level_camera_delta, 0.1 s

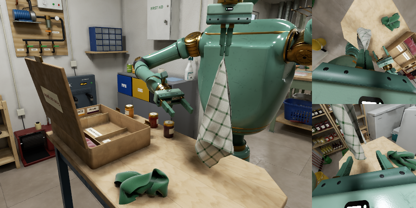R 95 241 686, 43 32 -85, -89 0 -45, 69. L 194 24 582, 0 100 0, -96 0 30, 2. Base. Camera 438, 0 30 95, 100 -1 0

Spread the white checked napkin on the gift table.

L500500500500500500498 B500500500
